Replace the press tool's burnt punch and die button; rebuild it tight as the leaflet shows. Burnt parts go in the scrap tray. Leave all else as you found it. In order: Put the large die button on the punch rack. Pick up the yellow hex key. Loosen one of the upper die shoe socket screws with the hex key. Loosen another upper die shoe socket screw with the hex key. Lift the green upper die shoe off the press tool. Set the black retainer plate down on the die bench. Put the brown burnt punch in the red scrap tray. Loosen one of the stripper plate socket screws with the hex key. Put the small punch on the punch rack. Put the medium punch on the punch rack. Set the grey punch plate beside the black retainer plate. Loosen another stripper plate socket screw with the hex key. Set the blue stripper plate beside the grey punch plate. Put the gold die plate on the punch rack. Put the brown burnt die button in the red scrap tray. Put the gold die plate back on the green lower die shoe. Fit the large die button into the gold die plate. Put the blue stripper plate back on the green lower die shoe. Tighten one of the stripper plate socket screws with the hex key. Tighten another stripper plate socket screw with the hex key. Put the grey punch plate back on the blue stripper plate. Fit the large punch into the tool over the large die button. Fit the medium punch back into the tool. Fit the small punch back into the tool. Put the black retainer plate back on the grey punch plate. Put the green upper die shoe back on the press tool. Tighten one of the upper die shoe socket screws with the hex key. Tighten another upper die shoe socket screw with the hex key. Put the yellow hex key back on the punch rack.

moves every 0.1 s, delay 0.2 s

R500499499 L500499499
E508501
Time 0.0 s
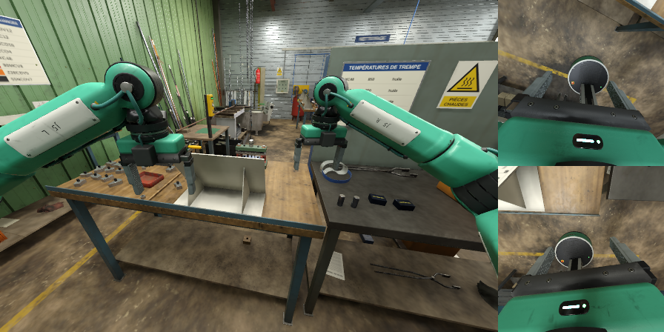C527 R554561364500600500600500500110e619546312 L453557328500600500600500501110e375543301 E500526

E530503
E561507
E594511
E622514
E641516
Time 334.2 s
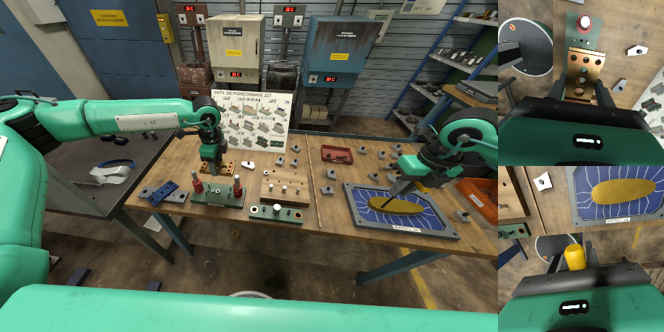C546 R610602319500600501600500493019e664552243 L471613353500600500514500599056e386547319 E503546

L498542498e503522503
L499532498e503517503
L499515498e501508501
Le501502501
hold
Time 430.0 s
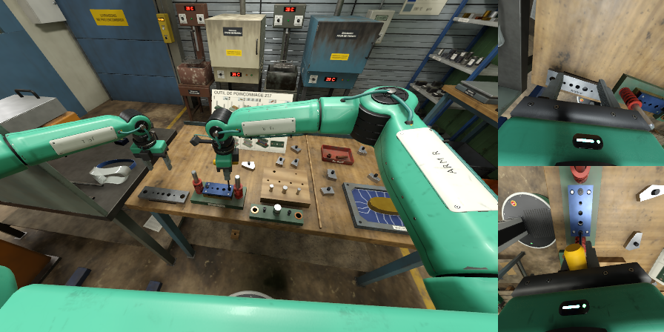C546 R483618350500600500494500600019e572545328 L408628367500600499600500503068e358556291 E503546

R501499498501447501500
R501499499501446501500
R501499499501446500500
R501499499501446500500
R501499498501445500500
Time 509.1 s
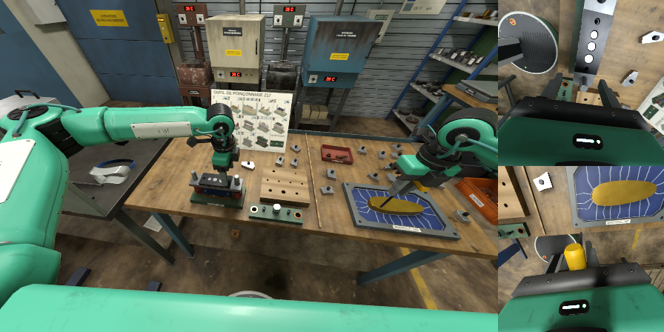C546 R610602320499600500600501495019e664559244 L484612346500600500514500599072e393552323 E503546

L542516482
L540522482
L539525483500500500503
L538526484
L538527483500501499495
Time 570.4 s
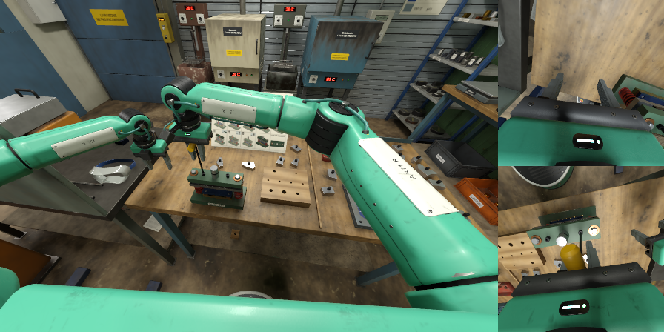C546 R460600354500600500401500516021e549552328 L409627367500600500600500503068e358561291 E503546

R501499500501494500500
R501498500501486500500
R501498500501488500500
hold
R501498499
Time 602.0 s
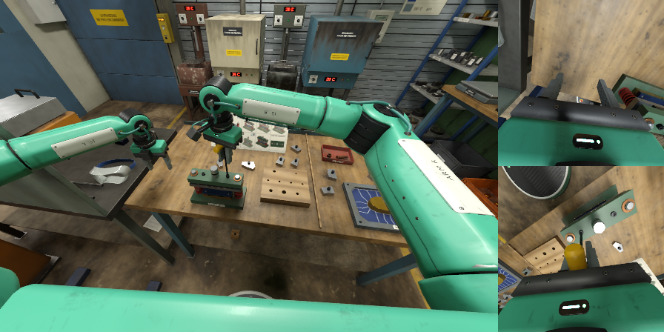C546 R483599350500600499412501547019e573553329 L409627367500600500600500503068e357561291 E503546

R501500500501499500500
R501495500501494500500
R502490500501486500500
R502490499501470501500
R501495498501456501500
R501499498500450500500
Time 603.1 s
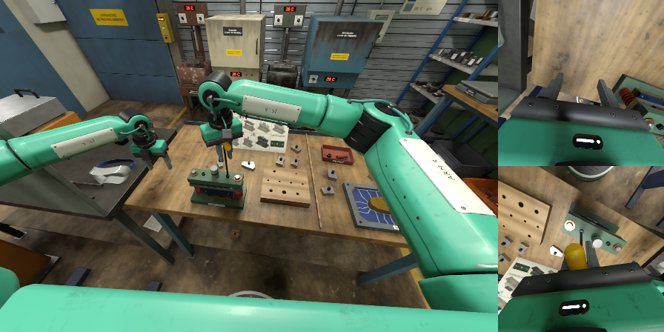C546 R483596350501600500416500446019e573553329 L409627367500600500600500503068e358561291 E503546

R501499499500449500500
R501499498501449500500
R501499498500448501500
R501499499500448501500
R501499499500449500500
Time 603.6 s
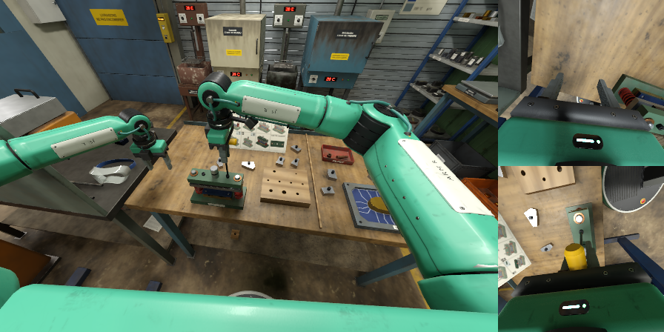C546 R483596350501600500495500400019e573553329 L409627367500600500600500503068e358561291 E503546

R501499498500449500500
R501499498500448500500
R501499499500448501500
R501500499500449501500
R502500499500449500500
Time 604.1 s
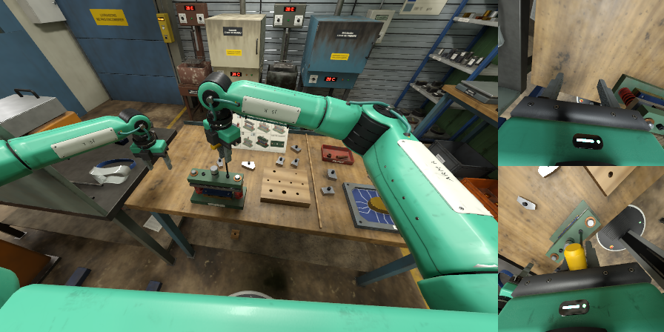C546 R483596350501600500579500439019e573554329 L409627367500600500600500503068e358561291 E503546

R502499499500449500500
R501499499500449500500
R501499498500449500500
R501499498500452500500
R501499499500469500500
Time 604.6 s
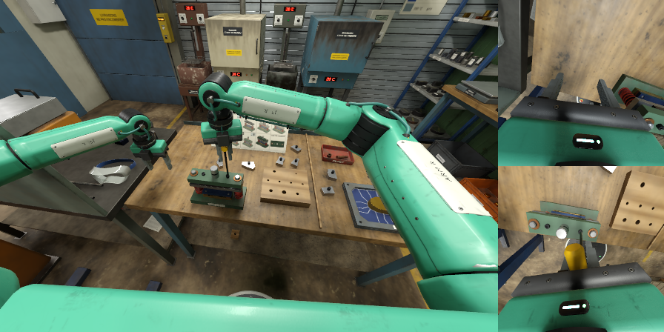C546 R483597350501600500596499528019e573555329 L409627367500600500600500503068e357561291 E503546

R501499499
hold
hold
R501499499500499501500
hold
hold
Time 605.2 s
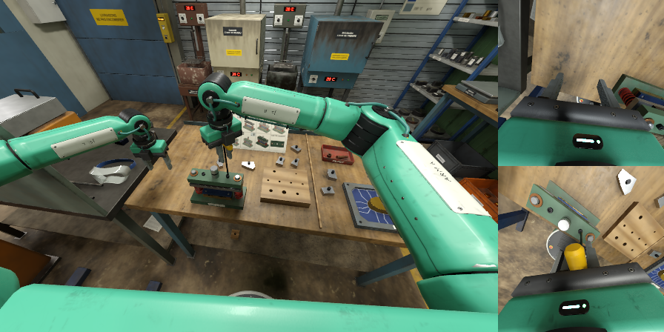C546 R483597350501600500580499561019e572555329 L409627367500600500600500503068e357561291 E503546

hold
hold
R501503498501501500500
R500507498
hold
R501501499
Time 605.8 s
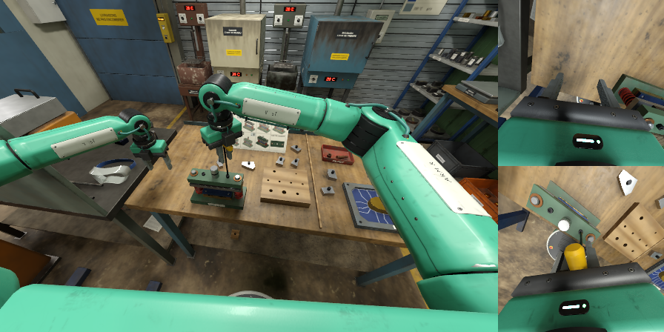C546 R483598350500600500579500561019e573555329 L409627367500600500600500503068e357561291 E503546

hold
hold
R501500499500521500500
R501500499500543500500
R501500499500552500500
R501500499500553500500
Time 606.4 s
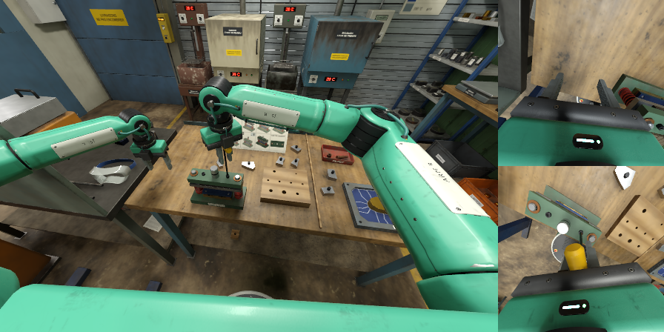C546 R483599350500600500590499543019e573556329 L409627367500600500600500503068e357561291 E503546

R501500500500553500500
R501500500500554500500
R501500500501554500500e499504500
R501500500501553500500 Le502499503
R501500500501553500500
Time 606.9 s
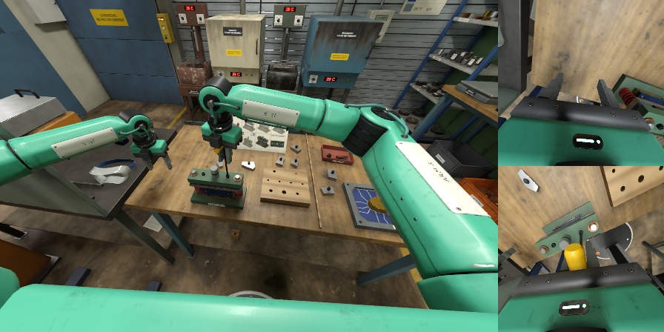C546 R483599350500600500586499450019e573556329 L409627367500600500600500503068e357561291 E503546

R501500500501553500500
R501500499501553500500
R501500499500553500500
R501500499500552500500e499504500
R501500499500552500500
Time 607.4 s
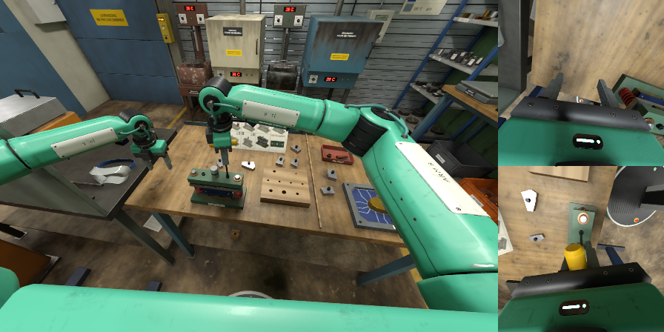C546 R483599350500600500506500400019e573556329 L409627367500600500600500503068e357561291 E503546

R501500499500553500500
R501500499500553500500
R501500499501553500500
R501500499501553500500
R500500499500553500500
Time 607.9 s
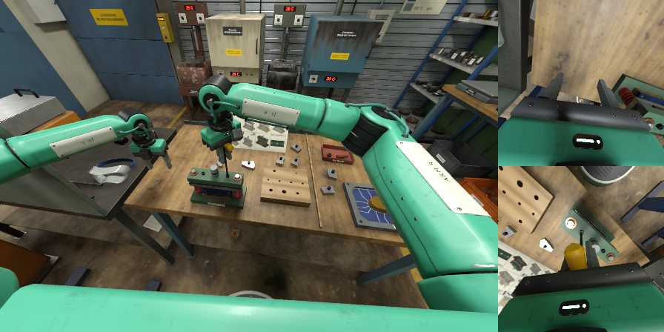C546 R483598350501600500421500439019e572555329 L409626367500600500600500503068e357560291 E503546

R500500500500553500500e499504500
R500500500501552500500
R501500500501549500500
R501500500501531500500
hold
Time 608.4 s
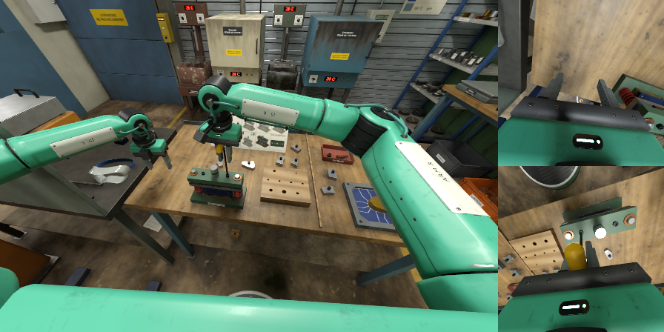C546 R483598350501600500405501531019e572556329 L409627367500600500600500503068e357560291 E503546

R501500500501502500500
hold
hold
R501495499501493501500
R501490499501485501500
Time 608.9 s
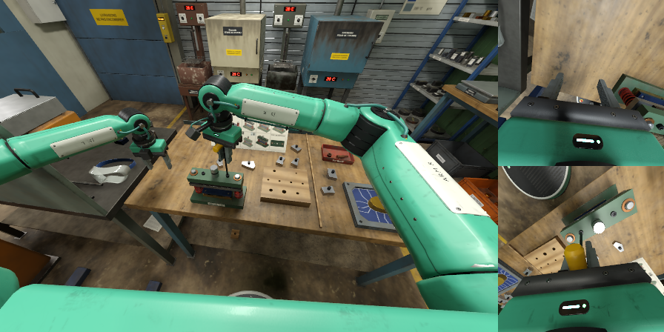C546 R483598350501600499412501548019e572556329 L409627367500600500600500503068e357560291 E503546

R501490499501470500500
R501495498501457500500
R501499498501450500500
R501499498500449501500
R501499498500449500500
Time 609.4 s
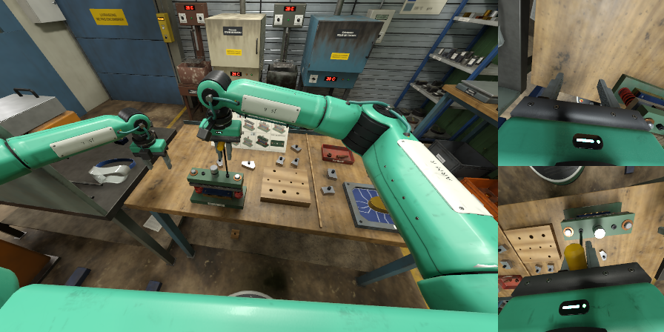C546 R483595350501600501400501500019e572554329 L409627367500600500600500503068e357560291 E503546

R502499499500449500500
R501499498500448500500
R501499498500449501500
R501499498500449501500
R502499499500449500500
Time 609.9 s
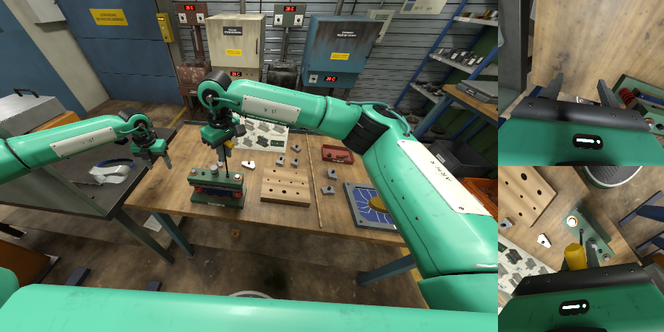C546 R483596350501600500442501418019e572554329 L409627367500600500600500503068e357560291 E503546

R501499499500448500500
R501499499501448500500
R501499499501448500500
R501499499500449500500
R501499499500449500500
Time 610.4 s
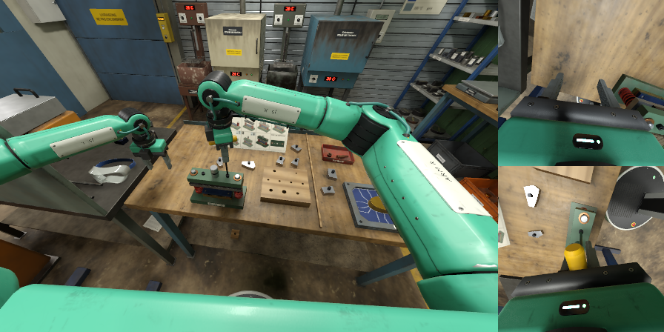C546 R483596350500600501533501406019e573555329 L409627367500600500600500503068e357560291 E503546

R501500498500449500500
R501499498500448500500
R501499499500448500500
R501499499500449500500
R501499499500449500500
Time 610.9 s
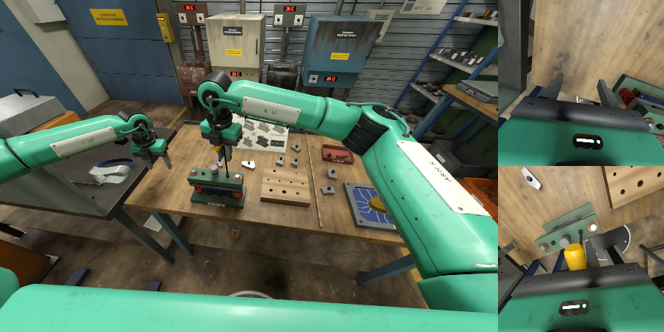C546 R483596350501600501596500472019e572555329 L409627367500600500600500503068e357560291 E503546

R501499499500449500500
R501499499500452500500
R501499498500469500500
hold
hold
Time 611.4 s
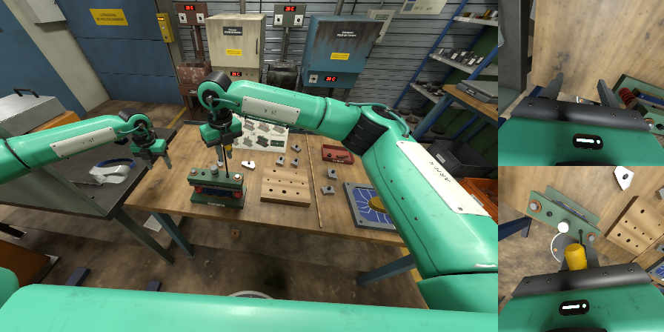C546 R483596350501600500582499557019e572555329 L409627367500600500600500503068e357560291 E503546

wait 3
R502499499
hold
R502499499500499501500
hold
hold
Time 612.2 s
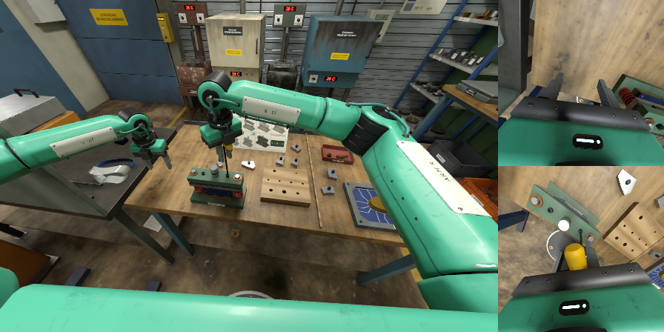C546 R483596350501600500580499561019e572555329 L409627367500600500600500503068e357560291 E503546

R501503499
R501507498
R501506498
hold
hold
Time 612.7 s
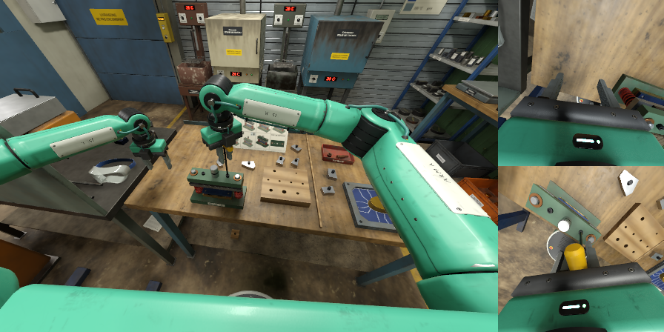C546 R483598350500600501579500561019e573556329 L409627367500600500600500503068e357560291 E503546

R502500499500523499500
R502500499500546499500
R501500499500555500500
R501500499500556500500
R501500500500556500500
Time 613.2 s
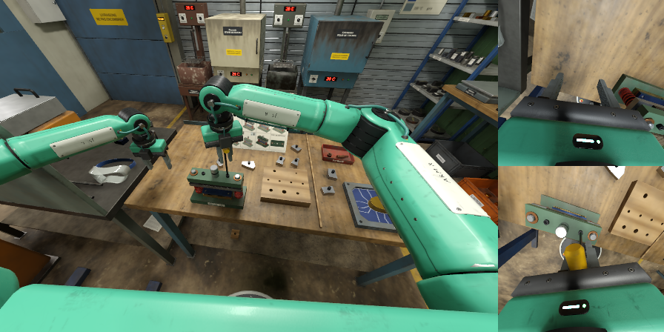C546 R483598350500600501597499523019e573556329 L409627367500600500600500503068e358560291 E503546

R501500500500555500500
R501500500500555500500e498505501
R501500500501556500500
R501500500501556500500
R502500500501556500500
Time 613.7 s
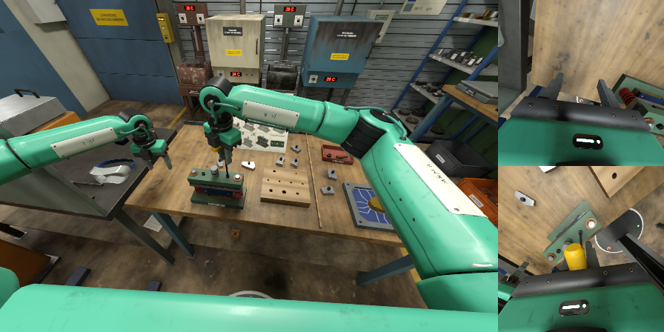C546 R483599350500600500570499429019e573558329 L409628367500600500600500503068e358561291 E503546

R502500500501555499500
R502500500501555499500
R502500500500555499500
R502500499500555500500
R502500499501556500500
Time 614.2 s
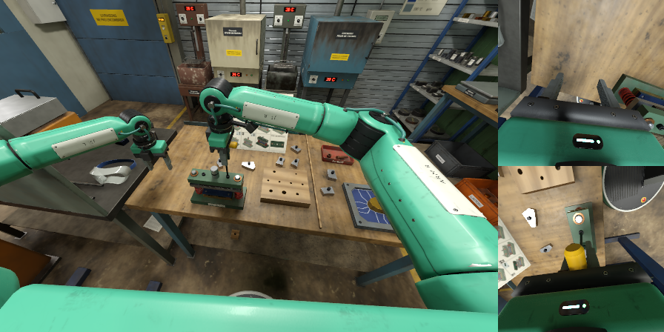C546 R483599350500600500475500403019e573558329 L409628367500600500600500503068e358561291 E503546

R501500499501556499500
R501500499500556499500
R501500499500555500500e498505500
R501500499500555500500
R501500500501555500500
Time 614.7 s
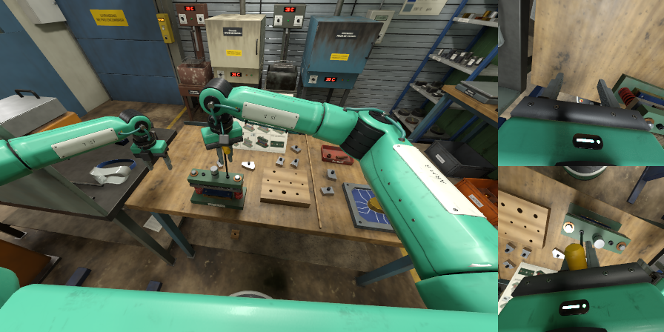C546 R483599350501600500404501472019e572558329 L409628367500600500600500503068e358561291 E503546

R500500500501556500500
R501500500501556500500
R501500500501555500500
R501500500501556500500
R501500500501556500500
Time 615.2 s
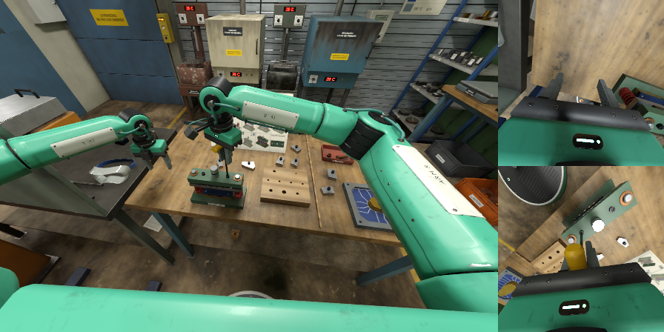C546 R483599350500600500426501567019e572559329 L409627367500600500600500503068e358560291 E503546

R501500500501552500500
R502500500501533500500e498506500
hold
hold
R501500499500500499500
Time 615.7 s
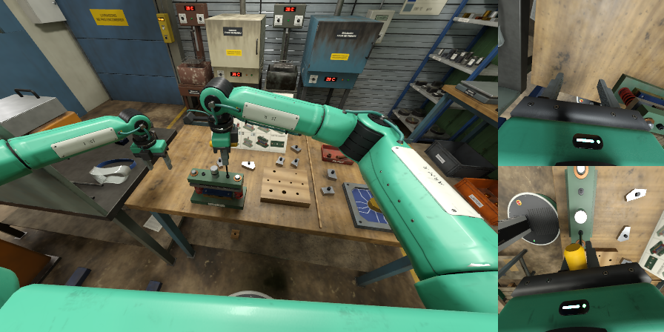C546 R483599350500600500497500600019e573560329 L409628367500600500600500503068e358561291 E503546

hold
hold
R502495499500494500500
R502490499500485500500
R502490498501469500500
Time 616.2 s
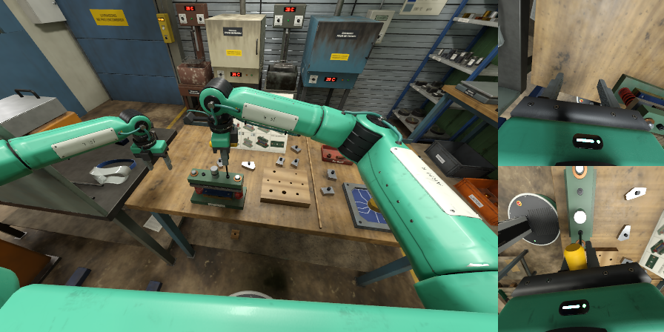C546 R483599350500600500497500600019e572561329 L409628367500600500600500503068e358561291 E503546

R501495497501454500500
R501498498501447500500
R501499499500447500500
R501499499500446500500
R501499498500446500500
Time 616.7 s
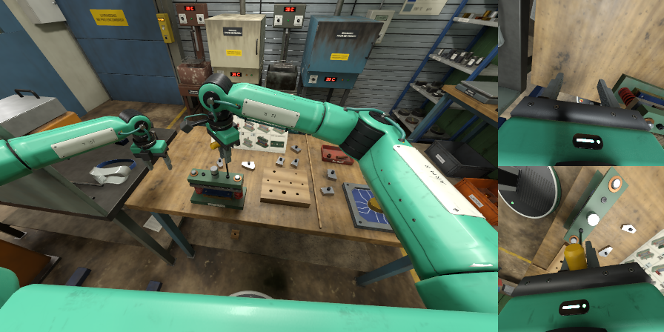C546 R483597350500600501431500573019e572558329 L409628367500600500600500503068e357561291 E503546

R501499498501446500500
R501499498500446501500
R501499498500445501500
R501499499500446500500
R501499499501446500500
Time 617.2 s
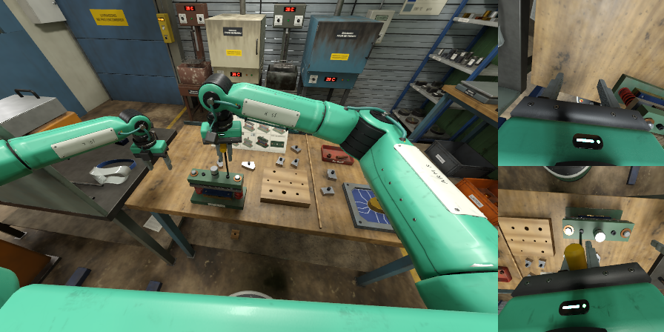C546 R483597350500600500402500482019e572558329 L409628367500600500600500503068e358561291 E503546

R501499498500446500500
R502499498500445500500
R501499499500445500500
R501499499500446501500
R501499499500446501500
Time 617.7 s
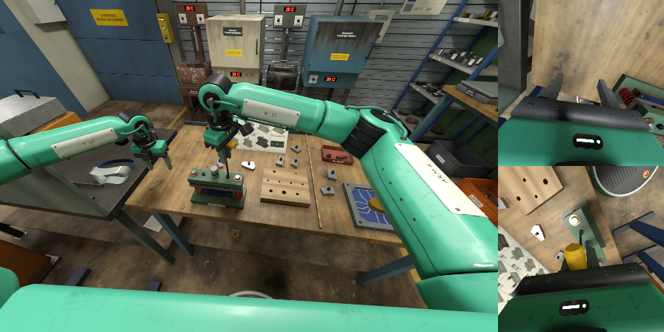C546 R483597350501600501463501407019e573557329 L409628367500600500600500503068e358561291 E503546

R501499499500445500500
R501499498500446500500
R501499498500446500500
R501499499500446500500
R501499499500446500500
